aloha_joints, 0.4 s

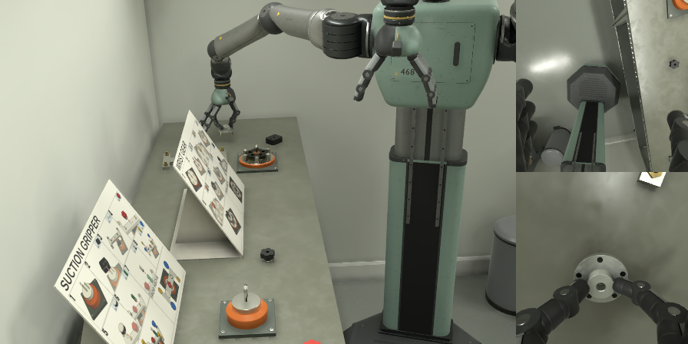R joints 83 135 -139 46 -49 38 59, -294 -750 68, 0 0 -100, 70 -71 0, 21, tips 0 -21 145, 23 94 137, 0 17 146, -23 95 136. L joints 147 -4 -121 85 -60 60 -91, 481 -57 451, 0 0 -100, 0 -100 0, 126, tips 0 76 145, 23 -74 147, 0 -74 147, -23 -74 147. Torso joints 821. Base. Camera 1693 53 826, -86 -30 -41, -30 95 -5
[2.571, -0.065, -2.118, 1.482, -1.043, 1.048, -1.592, 1.00, 0.000, 0.076, 0.145, 0.023, -0.074, 0.147, 0.000, -0.074, 0.147, -0.023, -0.074, 0.147, 1.452, 2.353, -2.422, 0.795, -0.851, 0.670, 1.029, 0.17, 0.000, -0.021, 0.145, 0.023, 0.094, 0.137, 0.000, 0.017, 0.146, -0.023, 0.095, 0.136, 0.821, 0.000, 0.000, 0.000]

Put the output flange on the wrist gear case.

[2.570, -0.065, -2.118, 1.482, -1.043, 1.047, -1.592, 1.00, 0.000, 0.076, 0.145, 0.023, -0.074, 0.147, 0.000, -0.074, 0.147, -0.023, -0.074, 0.147, 1.166, 2.564, -2.154, 1.314, -0.834, 0.514, 1.139, 0.05, 0.000, -0.006, 0.140, 0.023, 0.086, 0.141, 0.000, -0.003, 0.137, -0.023, 0.085, 0.142, 0.821, 0.000, 0.000, 0.000]
